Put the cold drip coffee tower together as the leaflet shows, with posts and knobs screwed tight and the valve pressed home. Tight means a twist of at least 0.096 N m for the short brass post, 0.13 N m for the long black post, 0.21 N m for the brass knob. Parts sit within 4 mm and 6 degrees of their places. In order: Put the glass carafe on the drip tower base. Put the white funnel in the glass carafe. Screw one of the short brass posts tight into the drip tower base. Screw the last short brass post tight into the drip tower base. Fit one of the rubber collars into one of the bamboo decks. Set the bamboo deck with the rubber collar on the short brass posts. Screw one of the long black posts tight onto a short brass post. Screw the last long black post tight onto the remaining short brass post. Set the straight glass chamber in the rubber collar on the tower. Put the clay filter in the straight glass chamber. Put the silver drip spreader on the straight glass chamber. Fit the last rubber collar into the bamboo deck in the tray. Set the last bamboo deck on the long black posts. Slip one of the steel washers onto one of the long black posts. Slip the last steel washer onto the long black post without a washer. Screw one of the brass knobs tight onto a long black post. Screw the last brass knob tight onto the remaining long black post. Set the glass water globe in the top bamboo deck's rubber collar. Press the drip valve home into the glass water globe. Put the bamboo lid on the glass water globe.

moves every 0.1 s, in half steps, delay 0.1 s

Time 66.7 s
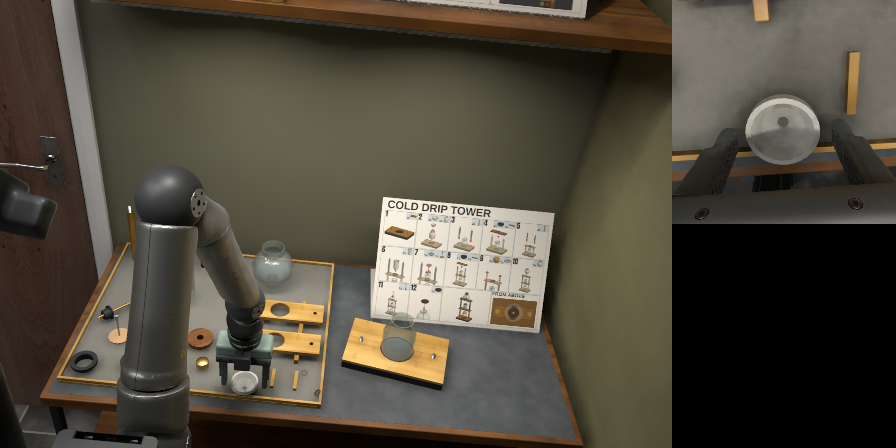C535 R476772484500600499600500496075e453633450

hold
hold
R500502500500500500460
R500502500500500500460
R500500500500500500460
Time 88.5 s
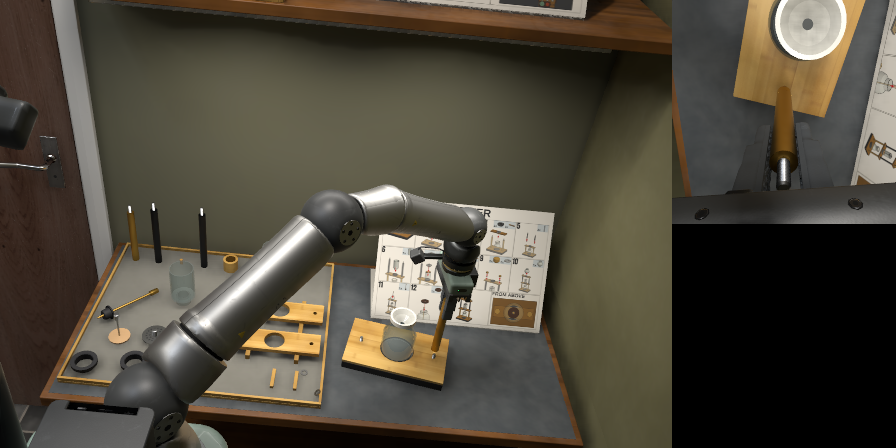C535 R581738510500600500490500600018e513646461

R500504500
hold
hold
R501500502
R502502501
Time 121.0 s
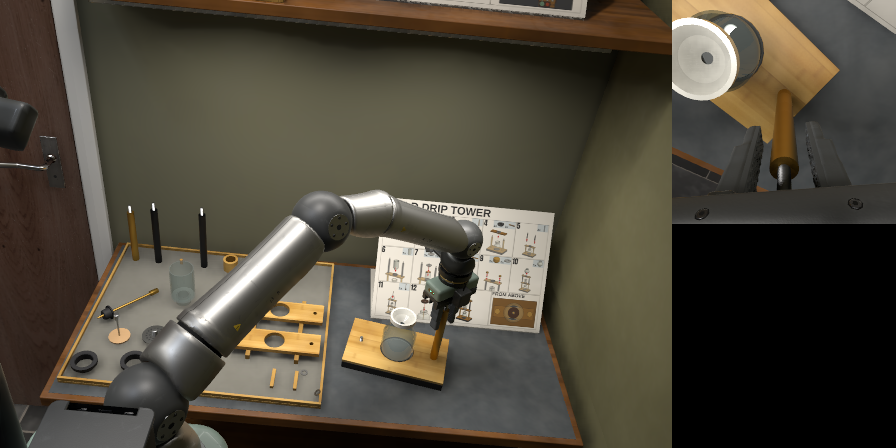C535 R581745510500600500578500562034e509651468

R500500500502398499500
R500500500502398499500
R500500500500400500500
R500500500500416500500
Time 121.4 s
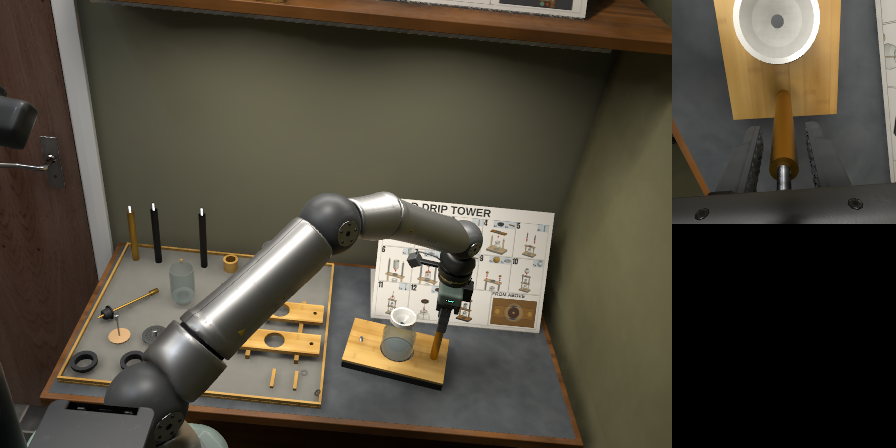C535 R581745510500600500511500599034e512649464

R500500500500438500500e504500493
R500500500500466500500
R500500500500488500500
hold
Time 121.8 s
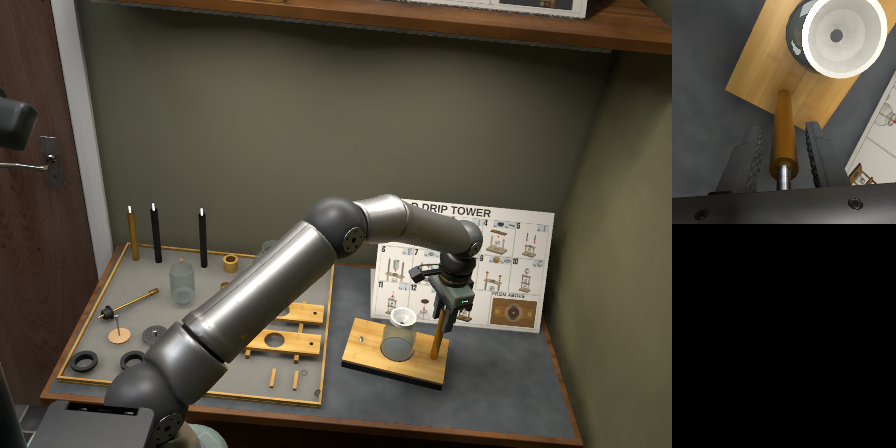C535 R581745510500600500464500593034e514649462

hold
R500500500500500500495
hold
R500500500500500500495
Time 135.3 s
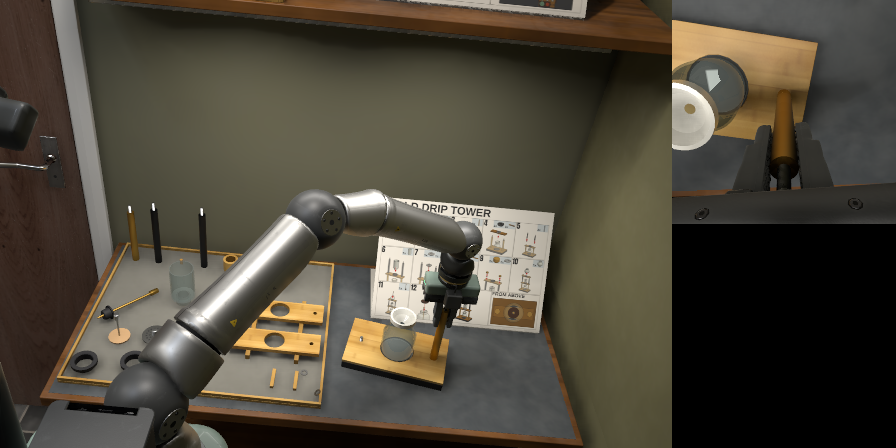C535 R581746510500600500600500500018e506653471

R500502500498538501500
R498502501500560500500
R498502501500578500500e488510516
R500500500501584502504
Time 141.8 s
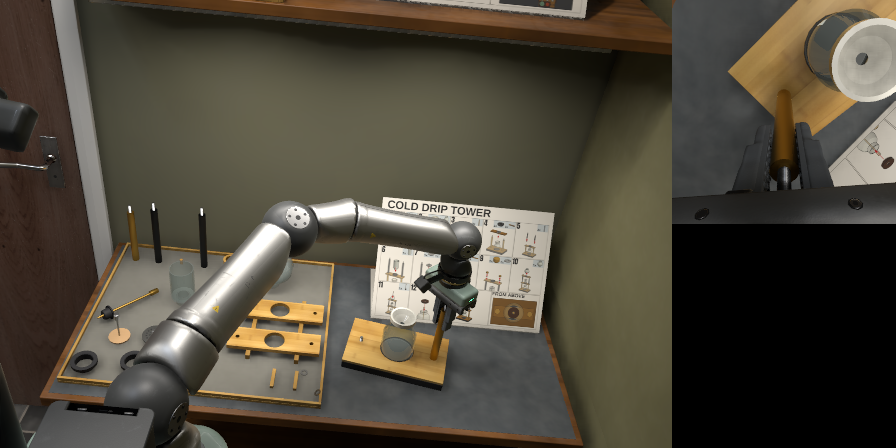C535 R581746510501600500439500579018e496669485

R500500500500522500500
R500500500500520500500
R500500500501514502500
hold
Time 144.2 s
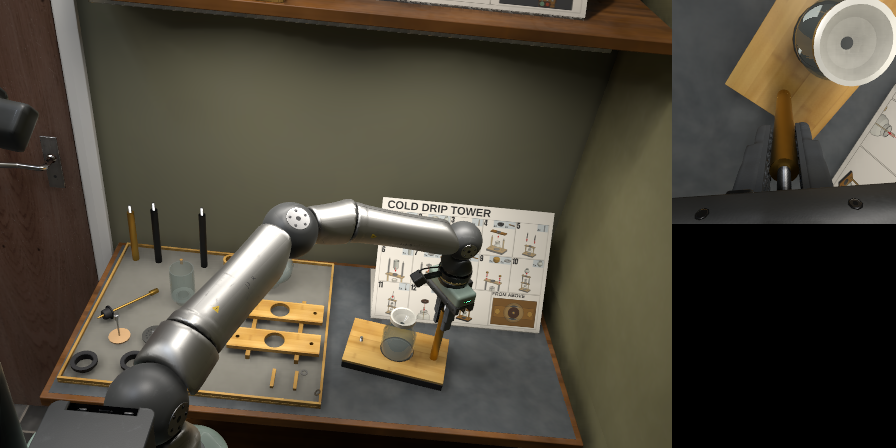C535 R581746510500600500455500589018e496669485

hold
hold
hold
R500500500500486500500
R500500500500464500500
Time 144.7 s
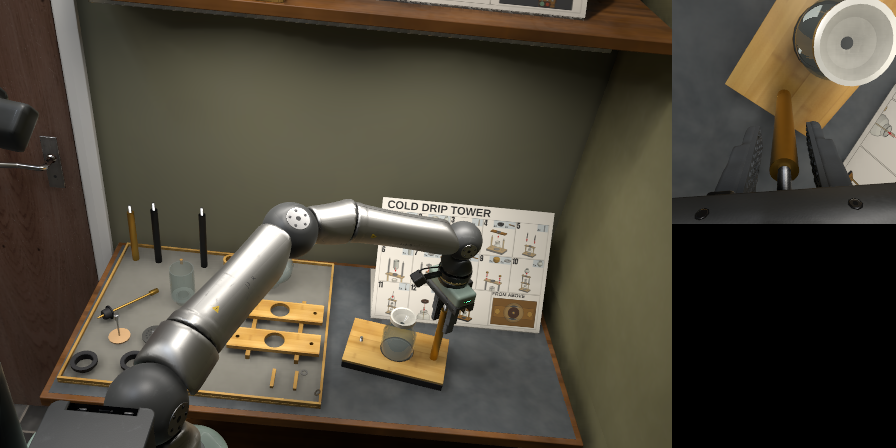C535 R581746510500600500455500589035e496669485

R500500500500438500500e502496499
R500500500500416500500
R500500500500404500500
R500500500500402500500
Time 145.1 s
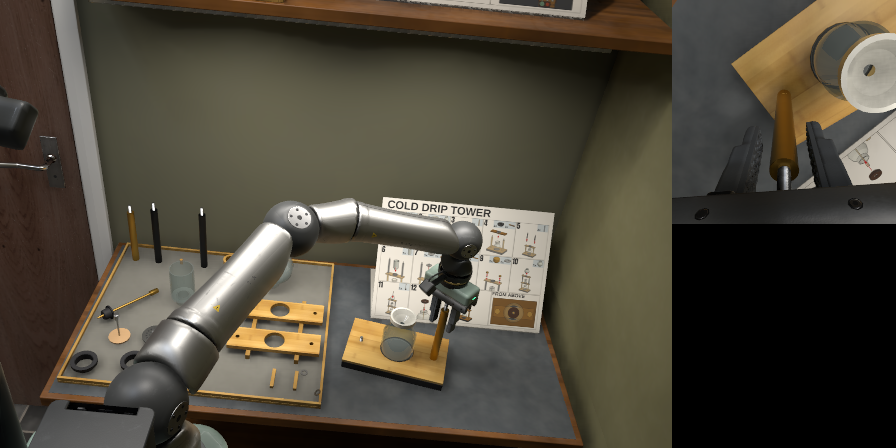C535 R581746510500600500421500561035e496668484

R500500500502402499500e505490495
R500500500500402500500
R500500500500400500500
R501498502500400500500
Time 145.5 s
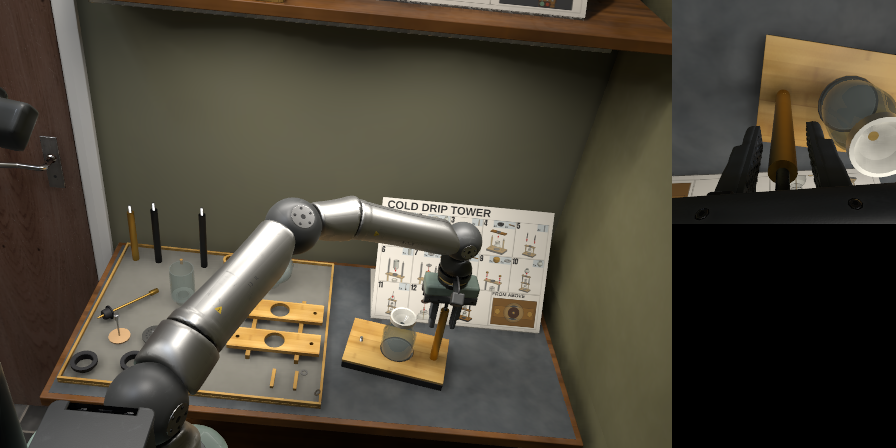C535 R581746510500600500400500491035e497665483

R500500500500402500500
R500500500500402500500e506488492
R499500498500416500500
R500500500500438500500
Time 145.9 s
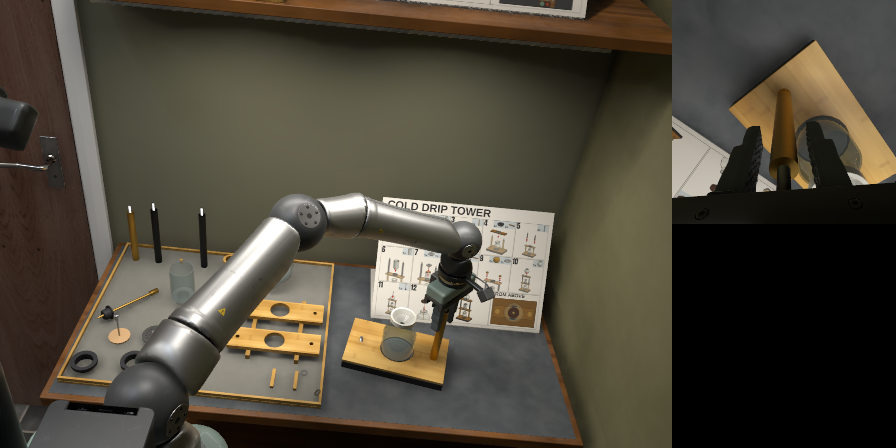C535 R581746510500600501434500425035e499662481

R500500500500464500500
R500500500500486500500
hold
hold
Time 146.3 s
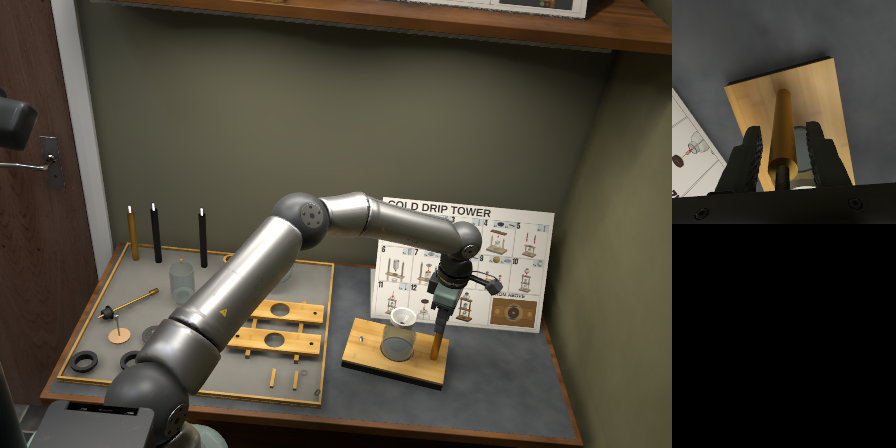C535 R581746510500600500460500408035e500660480

R500500500500500500465
hold
hold
hold
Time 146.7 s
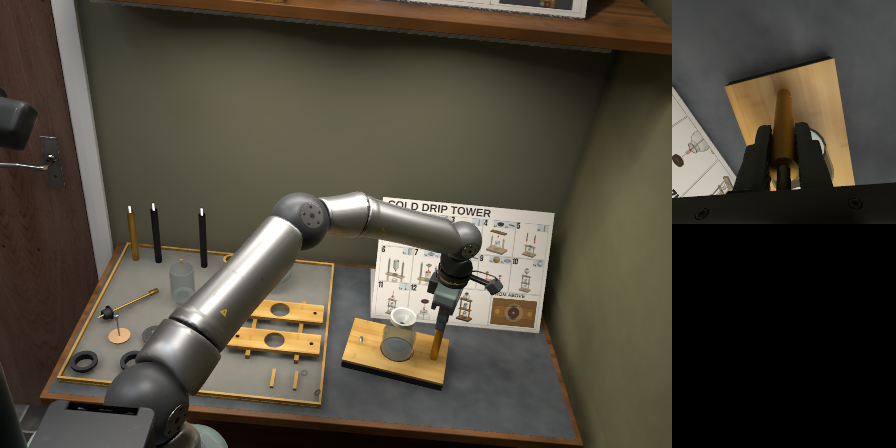C535 R581746510500600500461500408018e500660480

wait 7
R500500500500514500500
R500500500500530500500
R500500500500544500500
R500500500500556500500
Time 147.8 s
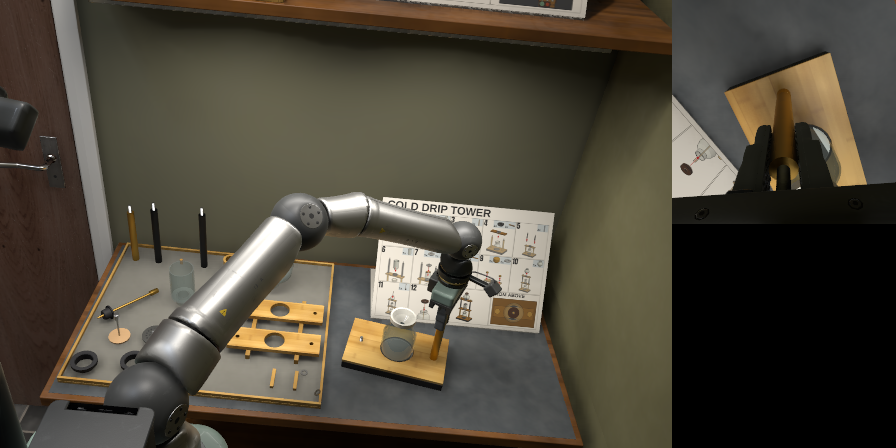C535 R581746510500600500448500415018e500661480

R500500500500560500500e494512508
R500500500500560500500
R500500500500550500500
R500500500500534500500
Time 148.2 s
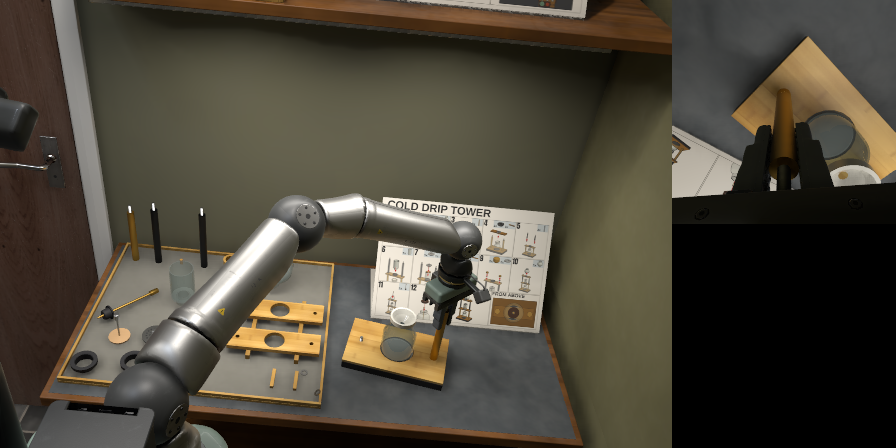C535 R581746510500600500416500445018e499663481

R500500500500518500500
hold
hold
hold
R499500498500502500500
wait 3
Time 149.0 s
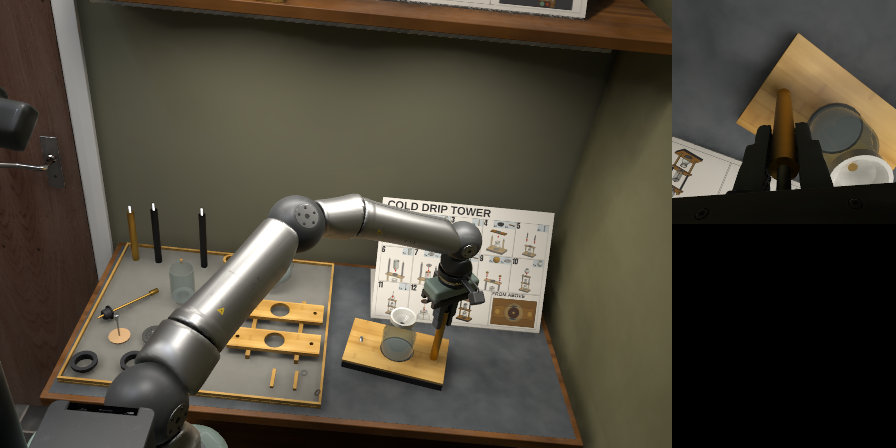C535 R581746510500600501411500455017e498663482

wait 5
R500500500500502500523
hold
hold
hold
hold
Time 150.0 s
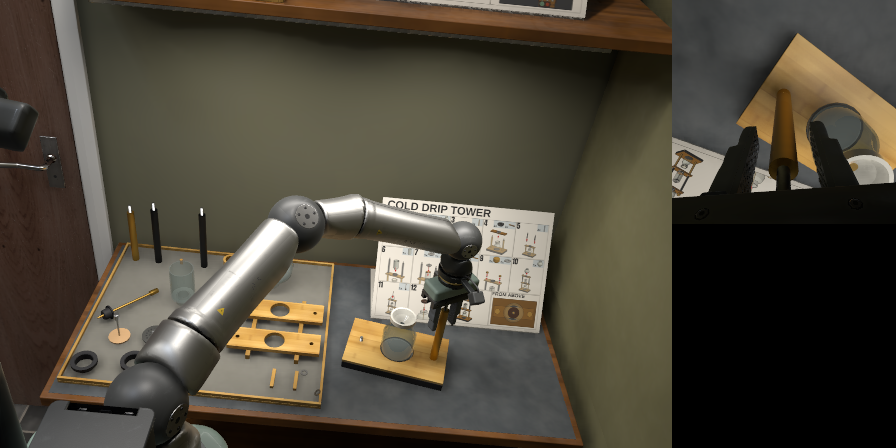C535 R581746510500600501411500455040e498663482

hold
R500482500500494500500
R499462498500486500500
R499442498500480500500
R498432499500476500500e494468491
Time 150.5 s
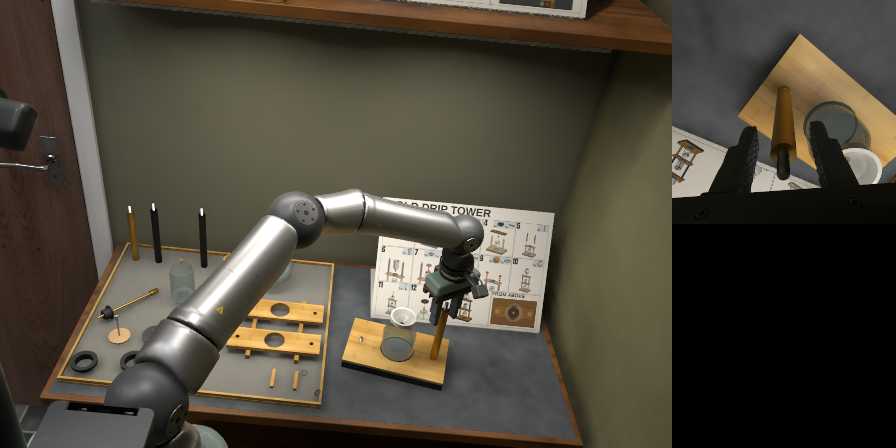C535 R581740510500600501414500449040e498661481

R496428501500472500500
R489436505500470500500
R474456511500468500500
R458476515498466501500
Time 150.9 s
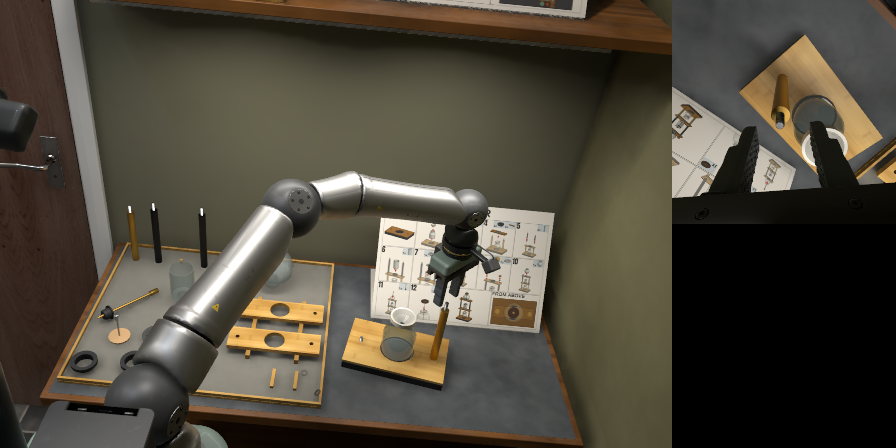C535 R579726511500600501427501432040e496653479

R447486520498464501500
R445490520500462500500
R443490519500462500500e453472508
R443490519500464500500
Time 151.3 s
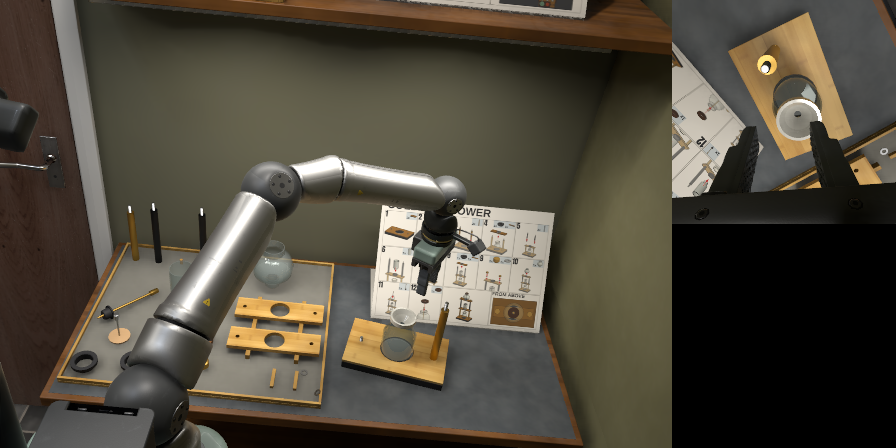C535 R568723515500600501449501414040e487646480

R443492521500464500500
R445490519500464500500
R443492519498464501500
R443492519498462501500
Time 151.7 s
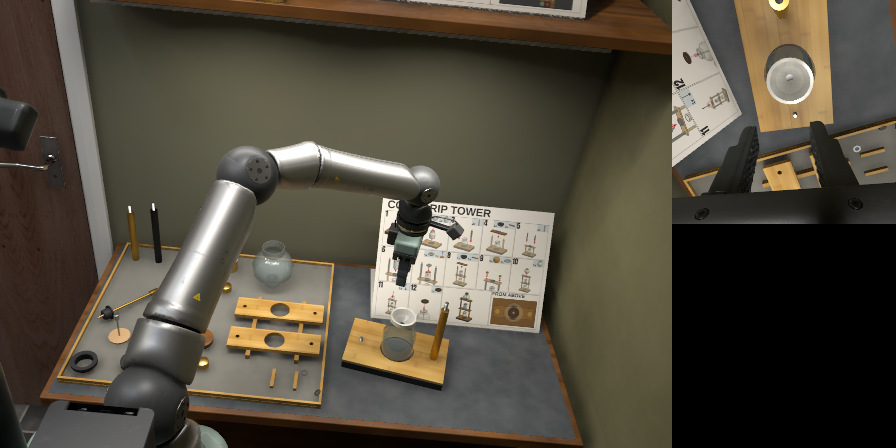C535 R555721519500600501475501403040e477640480

R443490521500462500500
R443490521501464502500
R445490519500464500500e464480497
R445490520500462500500
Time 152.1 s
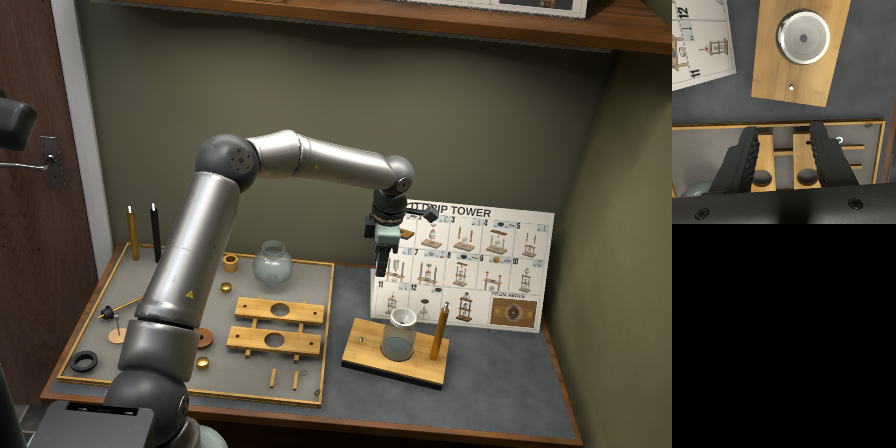C535 R543719524500600500503500400040e470634479

R443492521500462500500
R445494520500464500500
R442496521500464500500
R439500520498464501500
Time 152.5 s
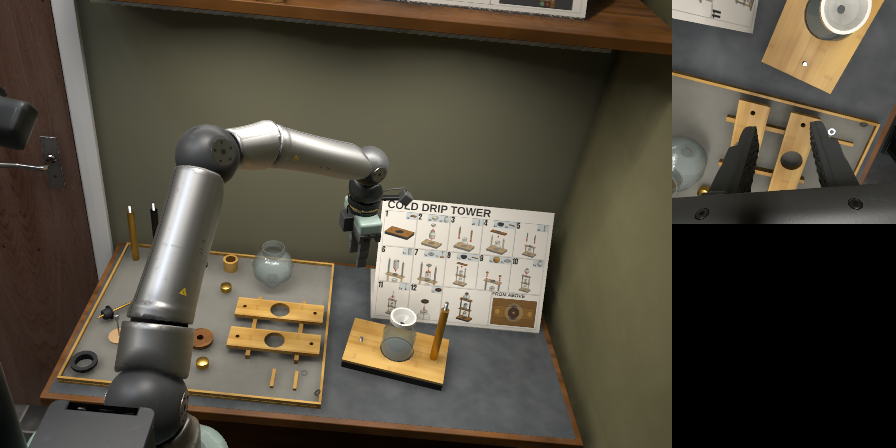C535 R532717528500600501528501404040e462630477

R440502522498464501500
R442502521500464500500
R440500522500462500500
R441500520500462500500
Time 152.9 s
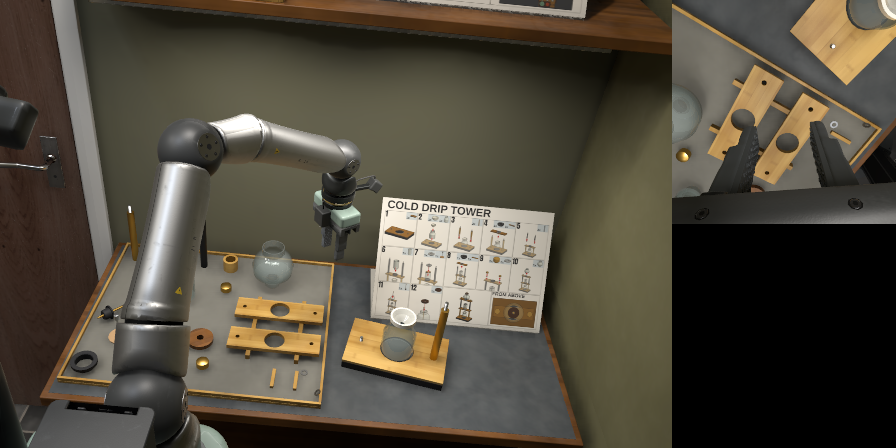C535 R517717533500600500557500418040e456626475

R440504522501464502500e474494494
R440504522500464500500
R442504521500464500500
R442502521500462500500
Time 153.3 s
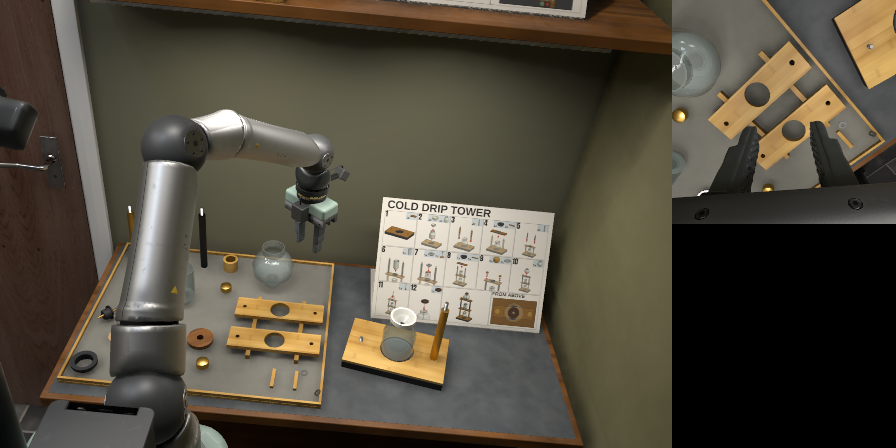C535 R503718538500600500578500437040e450625474

R442502521500462500500
R438504523500464500504
R439502520500464500500
R439502520500462500497
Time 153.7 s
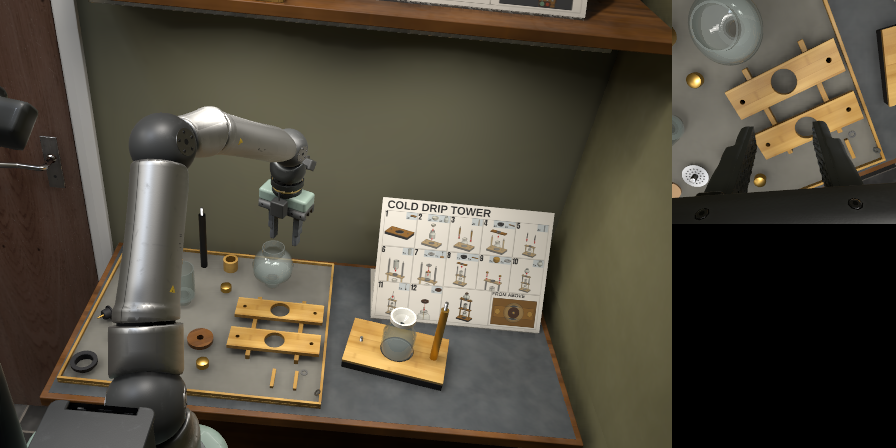C535 R492719542500600500591500459044e446623472

R440502522500464500500
R443502521500466500500
R453502517500472500500
R468502512500478500500e486504504
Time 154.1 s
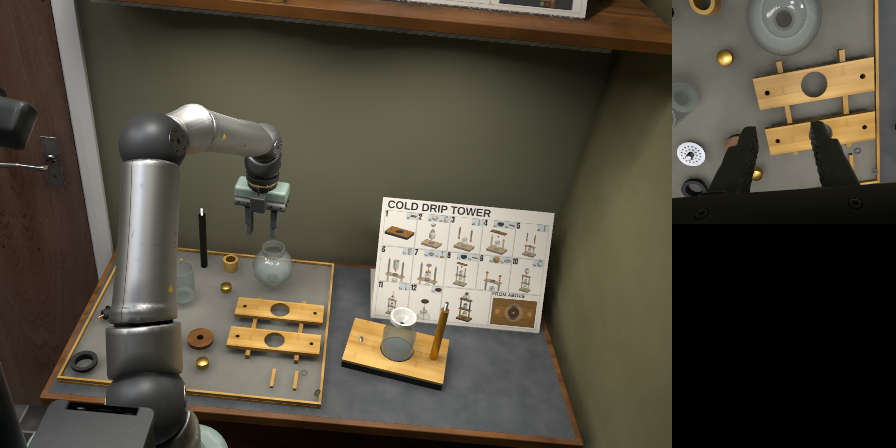C535 R477719547500600500599500488041e442623472

R483500506
hold
R500500500501500502500
hold
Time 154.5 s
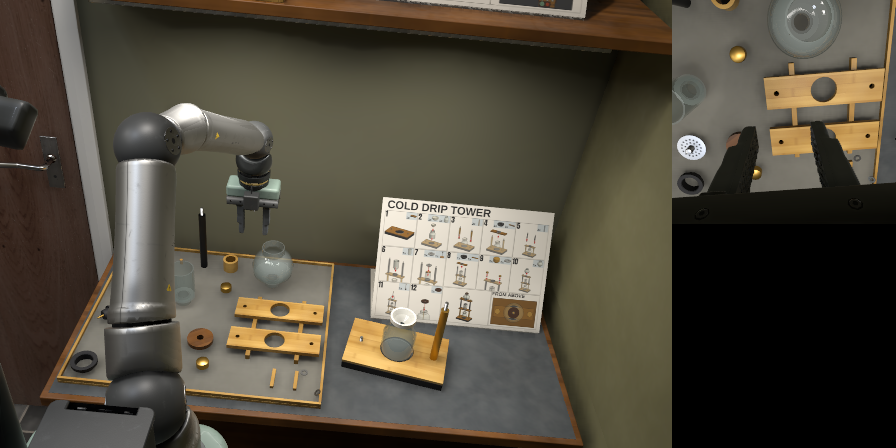C535 R474719548500600500600500495041e440624472

R500500500500500500500
hold
B500508500
B500523500
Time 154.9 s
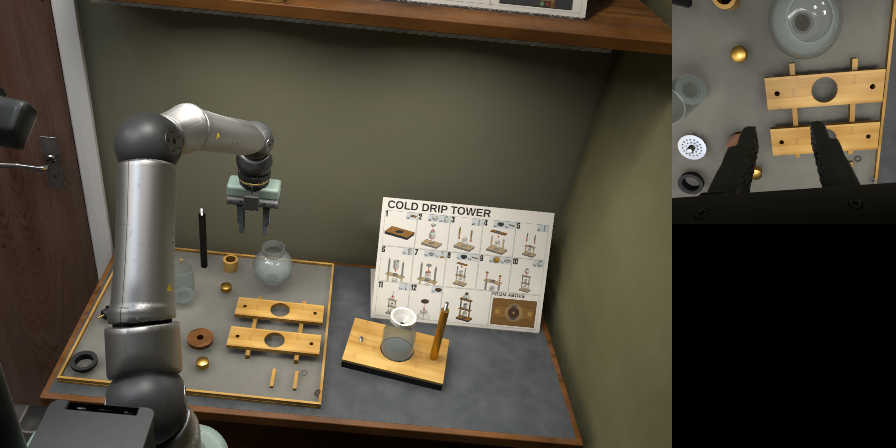C535 R474719548500600500600500495041e441624472

B500538500
B500549501
B500553501
R500500500 B500551500
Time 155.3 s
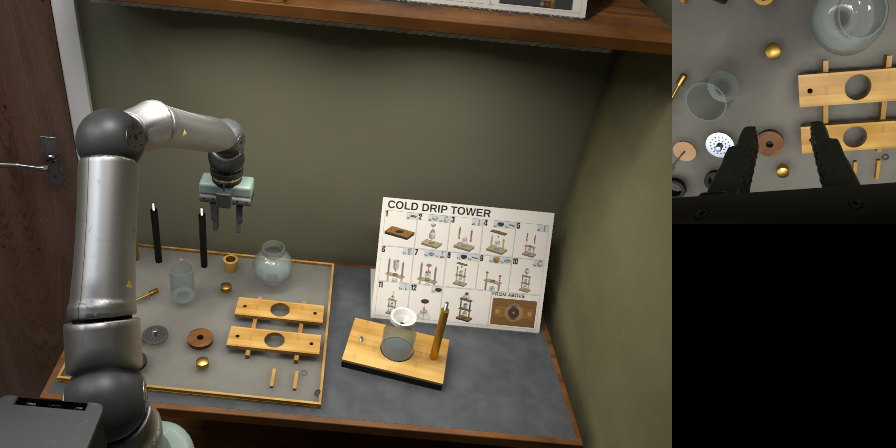C535 R456719549500600500600500496041e426624473

B500544500
B500531500
B500515500
hold
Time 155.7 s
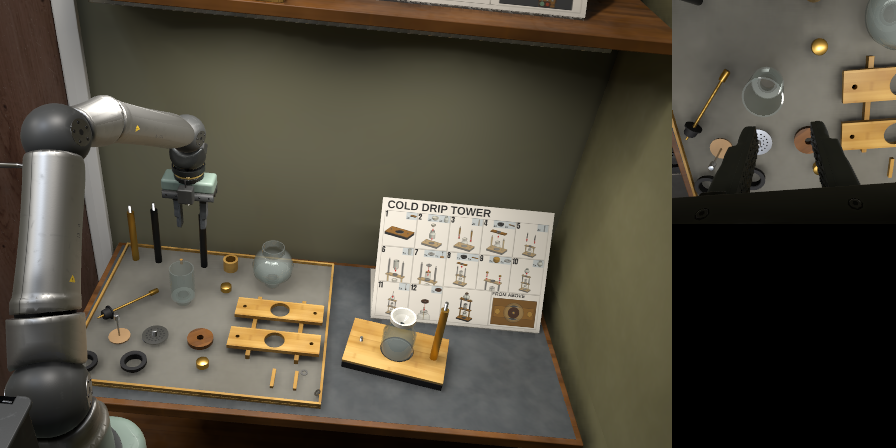C535 R438719550500600500600500496041e406624474

hold
hold
hold
hold
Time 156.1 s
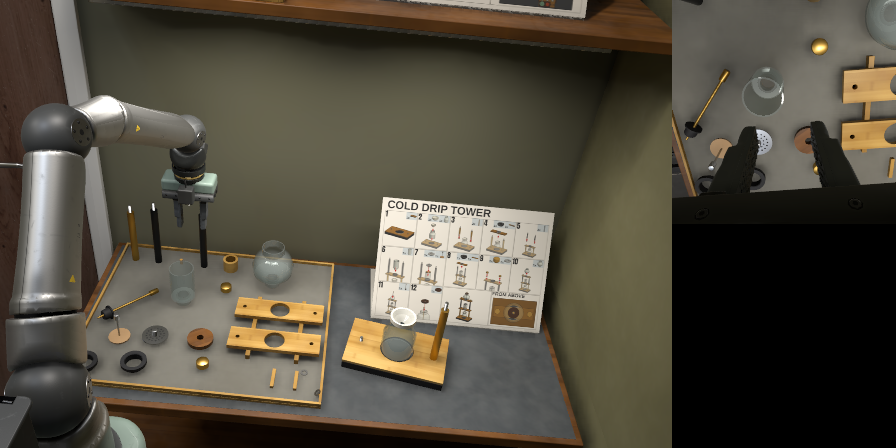C535 R439719550500600500600500496041e406624474

R484500510
R467502525
R448504540
R437506552
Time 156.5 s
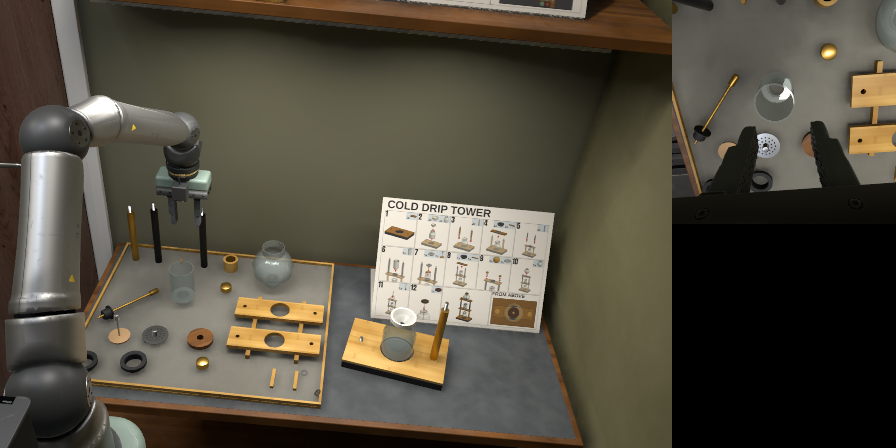C535 R436719552500600500600500496041e405625475

R430506555
R430508555
R432506555
R432506555
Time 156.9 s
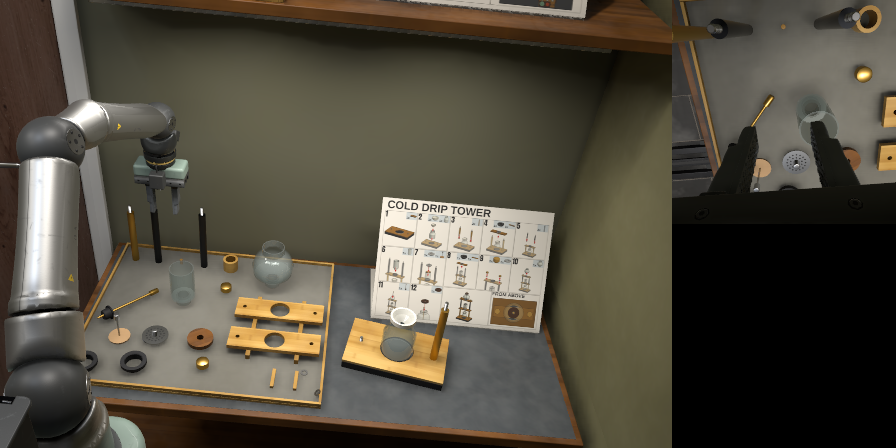C535 R419721566500600500600500495041e400633481

R432506555
R434508554
R439512551
R446516545
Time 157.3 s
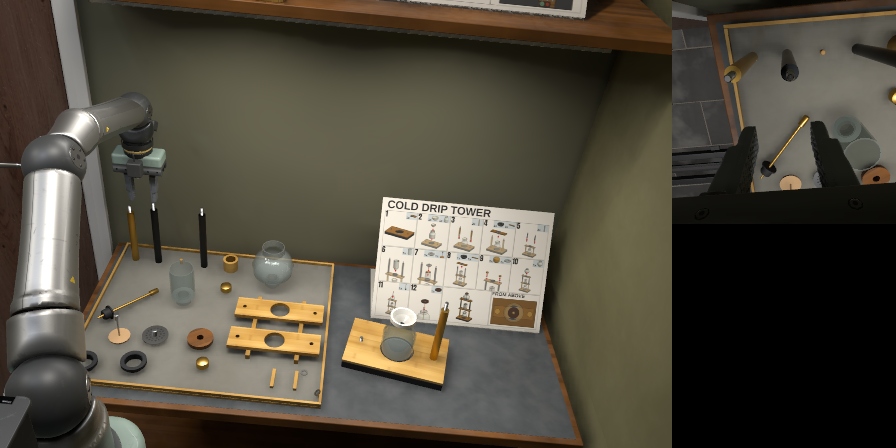C535 R404722578500600500600500496041e397645488

R458526536
R468532529
R477530523
R484522517
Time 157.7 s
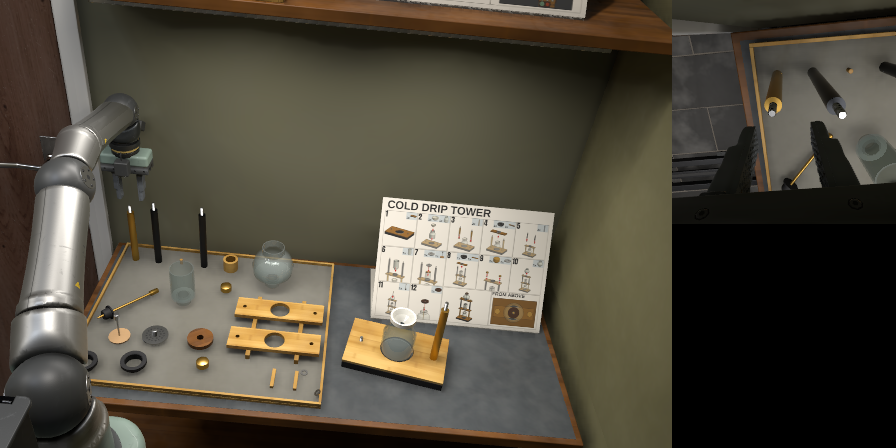C535 R395728585500600500600500496041e397660494

R492510508
hold
R500500500
hold
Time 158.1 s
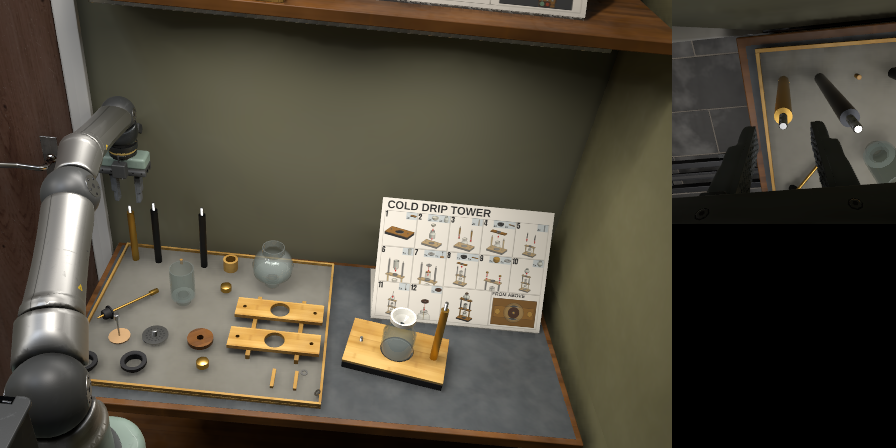C535 R394730587500600500600500495041e397666496

hold
hold
R500508500500500500503
R501520502500500500494
R499532502
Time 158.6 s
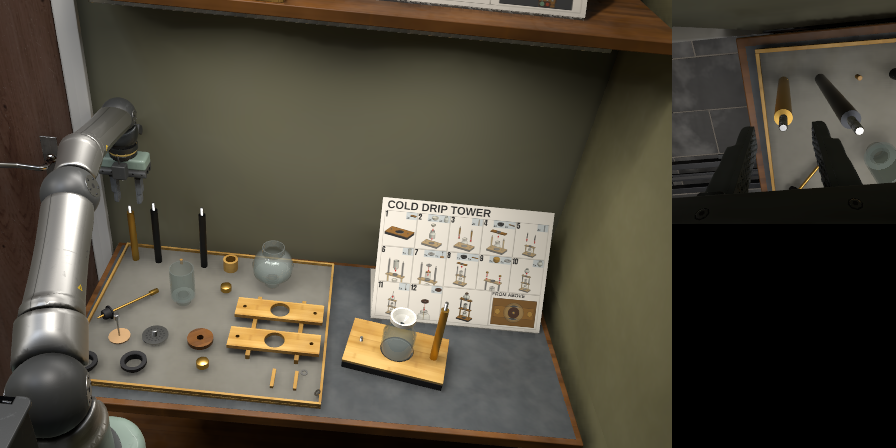C535 R394731587500600500600500496044e397666496

R498540501
R500542500
R502542499
R502544499
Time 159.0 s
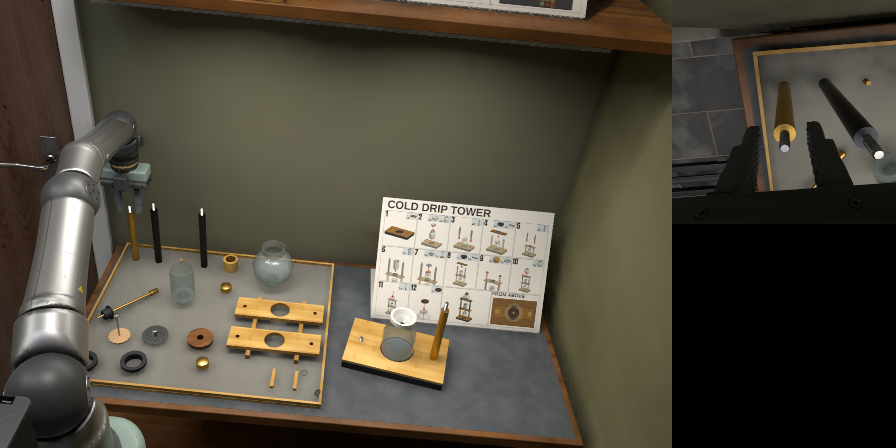C535 R394740587500600500600500496035e397669497

R500542500
R500534500
R500524500
R500514500
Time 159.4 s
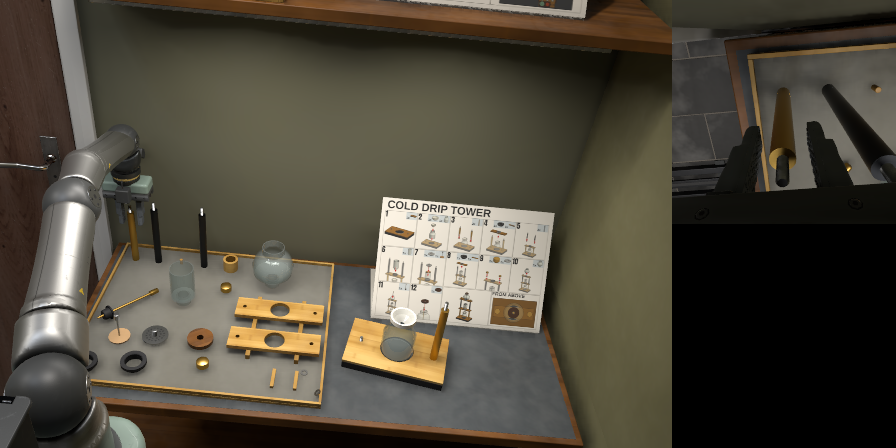C535 R394748587500600500600500496035e397672497

hold
hold
hold
R500500500500500500465
hold
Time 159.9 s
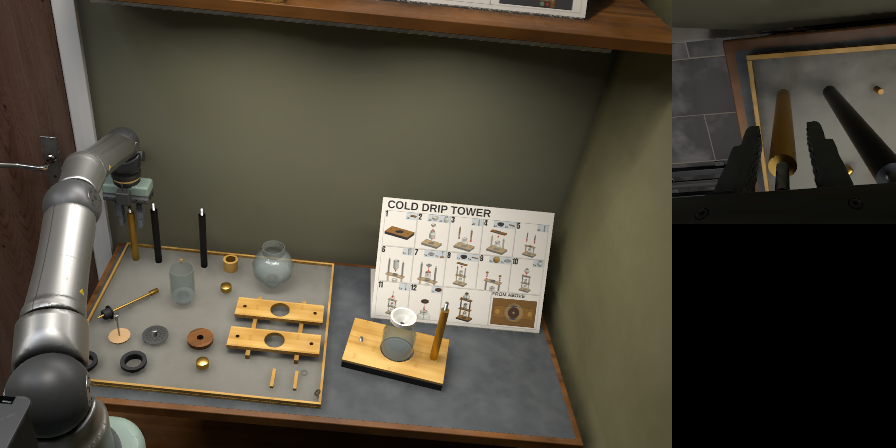C535 R394749587500600500600500496035e397673498

hold
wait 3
R500488500
R500474500
R501456498
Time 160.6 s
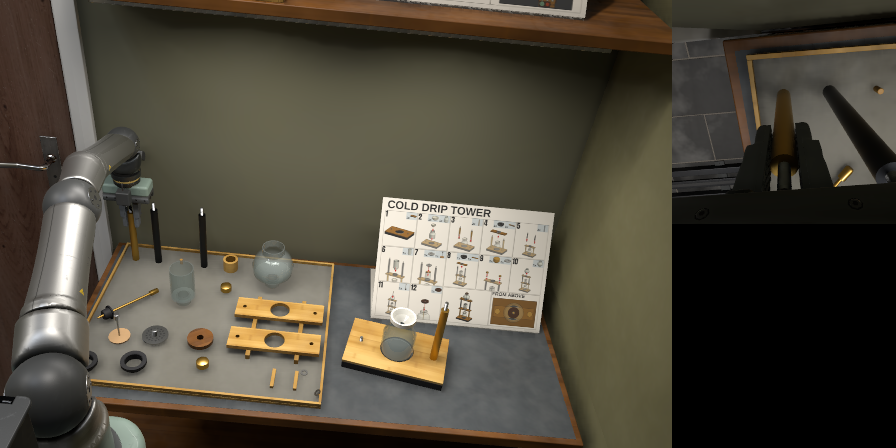C535 R394748587500600500600500496018e397673498

R502442491
R507430480e482436480
R510426466
R512422460
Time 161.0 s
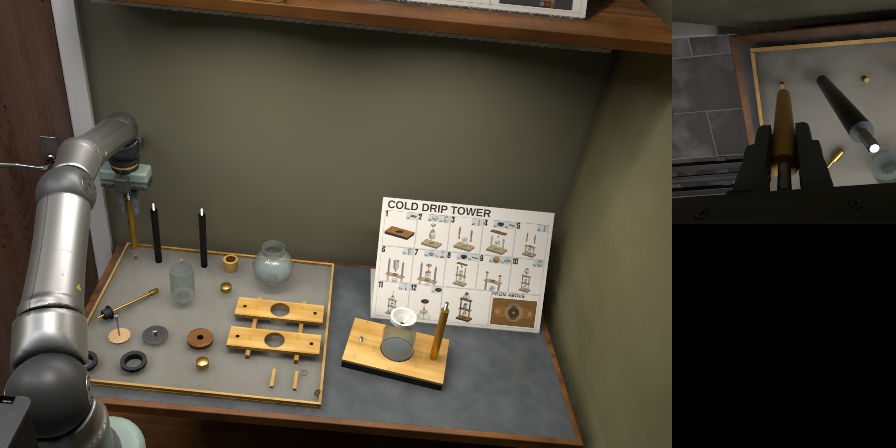C535 R395737585500600500600500495018e395663495

R516420457
R518422456
R520428458498498501500
R537448459498488499500
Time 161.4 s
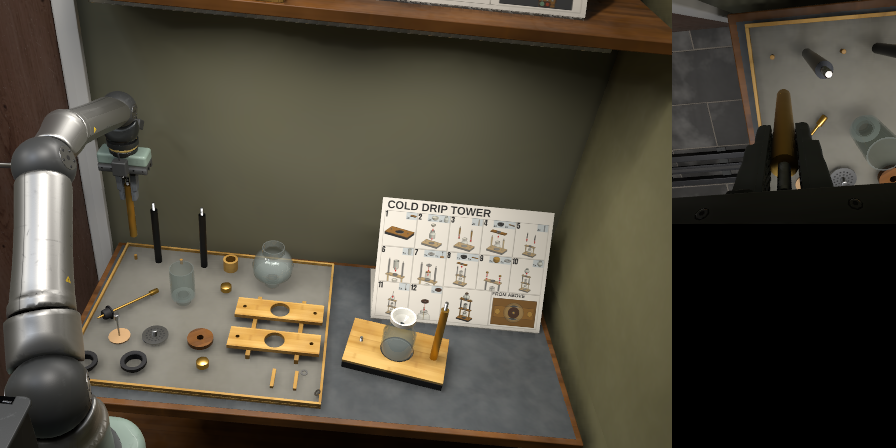C535 R398720575500600500600500495018e392644486

R556470461499478498500
R569486463500472500500
R573494464500468500500
R577496463500466500500
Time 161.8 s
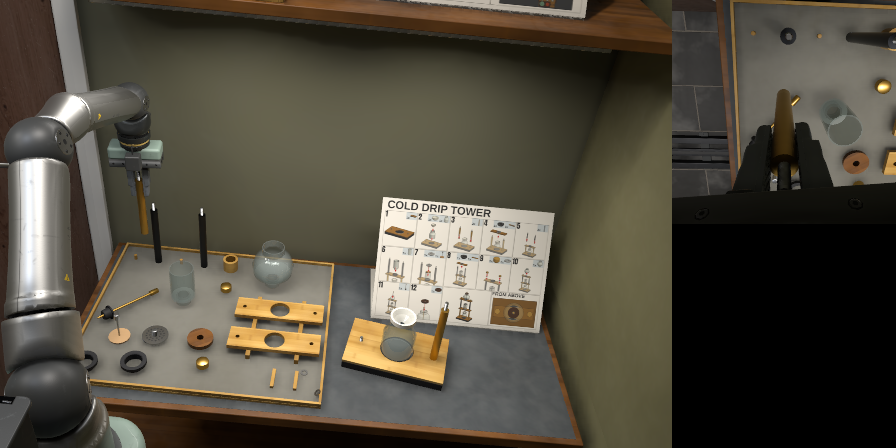C535 R409712567500600500599500510018e396632479

R577494461500468500500e530470482
R577494463500468500500
R575496464499468498500
R577496463499468498500
